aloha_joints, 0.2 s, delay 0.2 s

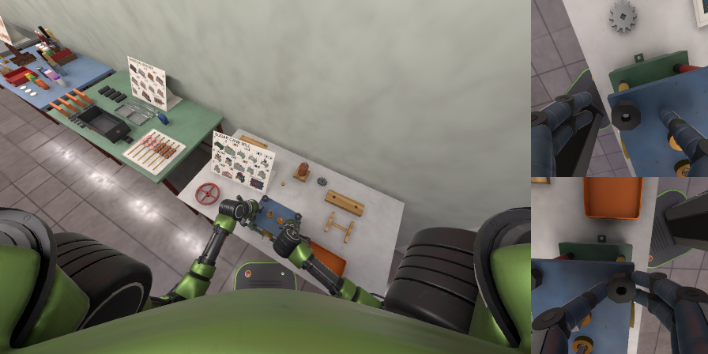R joints -49 -28 118 -40 -78 -104, 279 -102 235, 1 -1 -100, -92 39 -2, 24, tips 0 -20 146, 12 22 146, -12 20 147. L joints -21 -17 108 24 -58 141, 372 70 222, -1 1 -100, 60 -80 -1, 76, tips 0 54 146, 12 -40 147, -12 -38 147. Torso joints 845. Base. Head 0 60. Camera 98 0 1094, 50 0 -87, 0 -100 0
[-0.365, -0.299, 1.887, 0.412, -1.021, 2.464, 0.60, 0.000, 0.054, 0.146, 0.012, -0.040, 0.147, -0.012, -0.038, 0.147, -0.852, -0.492, 2.052, -0.691, -1.362, -1.807, 0.19, 0.000, -0.020, 0.146, 0.012, 0.022, 0.146, -0.012, 0.020, 0.147, 0.845, 0.000, 0.000, 0.000, -0.001, 1.046]

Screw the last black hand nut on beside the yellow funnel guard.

[-0.437, -0.303, 1.889, 0.252, -0.922, 2.747, 0.47, 0.000, 0.039, 0.146, 0.012, -0.035, 0.147, -0.012, -0.034, 0.147, -0.862, -0.453, 2.004, -0.711, -1.478, -1.652, 0.07, 0.000, -0.011, 0.142, 0.012, 0.015, 0.144, -0.012, 0.012, 0.144, 0.845, 0.000, 0.000, 0.000, 0.000, 1.046]
